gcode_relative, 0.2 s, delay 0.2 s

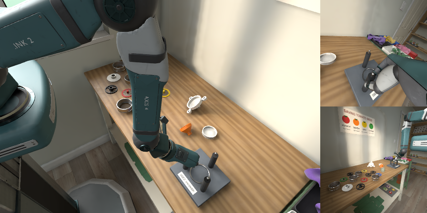R 497 -182 90, 29 22 -93, 62 -79 1, 8, tips 19 28 124, 16 58 125, 7 45 63. Camera 259 -436 718, 30 62 -72, 90 -43 0

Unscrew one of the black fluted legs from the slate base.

G91 G1 X1.2 Y0.5 Z0.1 A-2.1 B2.6 C3.9 S0.0
